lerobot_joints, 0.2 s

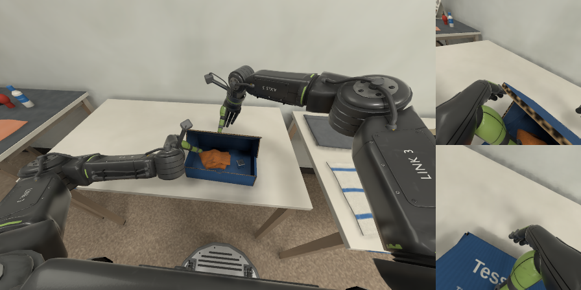R joints 101 7 -109 61 -74 63 -120, 570 36 943, -41 25 -88, 90 -2 -43, 96, tips 15 -12 123, 21 106 124, 4 106 125, -12 107 122, -28 105 102. L joints 61 45 -79 134 12 -103 151, 474 157 929, 61 -36 -71, -51 -86 1, 96, tips 15 12 123, 21 -105 124, 4 -106 126, -13 -107 122, -28 -104 102. Torso joints 387. Base. Head 5 48. Camera 102 8 1353, 66 6 -75, 9 -100 0
{"right_j1.pos": 101.5, "right_j2.pos": 7.0, "right_j3.pos": -109.4, "right_j4.pos": 61.4, "right_j5.pos": -74.4, "right_j6.pos": 63.4, "right_j7.pos": -119.7, "right_grip.pos": 100, "right_thumb_x.pos": 15.3, "right_thumb_y.pos": -12.3, "right_thumb_z.pos": 122.6, "right_index_x.pos": 21.1, "right_index_y.pos": 106.3, "right_index_z.pos": 124.0, "right_middle_x.pos": 3.6, "right_middle_y.pos": 106.0, "right_middle_z.pos": 125.4, "right_ring_x.pos": -12.3, "right_ring_y.pos": 106.9, "right_ring_z.pos": 121.9, "right_little_x.pos": -28.1, "right_little_y.pos": 104.6, "right_little_z.pos": 102.1, "left_j1.pos": 60.9, "left_j2.pos": 45.2, "left_j3.pos": -79.1, "left_j4.pos": 133.8, "left_j5.pos": 12.2, "left_j6.pos": -103.2, "left_j7.pos": 150.5, "left_grip.pos": 100, "left_thumb_x.pos": 15.0, "left_thumb_y.pos": 12.2, "left_thumb_z.pos": 123.0, "left_index_x.pos": 21.2, "left_index_y.pos": -105.2, "left_index_z.pos": 124.4, "left_middle_x.pos": 3.8, "left_middle_y.pos": -106.3, "left_middle_z.pos": 125.5, "left_ring_x.pos": -12.6, "left_ring_y.pos": -106.6, "left_ring_z.pos": 122.0, "left_little_x.pos": -28.4, "left_little_y.pos": -104.2, "left_little_z.pos": 102.3, "t1.pos": 386.6, "forward.pos": 0.0, "left.pos": 0.0, "turn_left.pos": 0.0, "pan.pos": 5.1, "tilt.pos": 48.1}

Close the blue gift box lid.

{"right_j1.pos": 101.5, "right_j2.pos": 7.5, "right_j3.pos": -109.5, "right_j4.pos": 61.4, "right_j5.pos": -74.5, "right_j6.pos": 63.5, "right_j7.pos": -119.4, "right_grip.pos": 100, "right_thumb_x.pos": 15.2, "right_thumb_y.pos": -12.2, "right_thumb_z.pos": 122.0, "right_index_x.pos": 20.4, "right_index_y.pos": 105.7, "right_index_z.pos": 124.1, "right_middle_x.pos": 3.7, "right_middle_y.pos": 106.1, "right_middle_z.pos": 125.4, "right_ring_x.pos": -12.3, "right_ring_y.pos": 107.1, "right_ring_z.pos": 121.9, "right_little_x.pos": -28.1, "right_little_y.pos": 104.8, "right_little_z.pos": 102.2, "left_j1.pos": 60.8, "left_j2.pos": 45.2, "left_j3.pos": -79.1, "left_j4.pos": 133.9, "left_j5.pos": 12.1, "left_j6.pos": -103.3, "left_j7.pos": 150.6, "left_grip.pos": 100, "left_thumb_x.pos": 15.0, "left_thumb_y.pos": 12.3, "left_thumb_z.pos": 122.9, "left_index_x.pos": 21.1, "left_index_y.pos": -105.4, "left_index_z.pos": 124.4, "left_middle_x.pos": 3.9, "left_middle_y.pos": -105.9, "left_middle_z.pos": 125.4, "left_ring_x.pos": -12.6, "left_ring_y.pos": -106.8, "left_ring_z.pos": 121.9, "left_little_x.pos": -28.9, "left_little_y.pos": -104.0, "left_little_z.pos": 101.9, "t1.pos": 386.6, "forward.pos": -1.9, "left.pos": 0.0, "turn_left.pos": 0.4, "pan.pos": 5.1, "tilt.pos": 48.1}
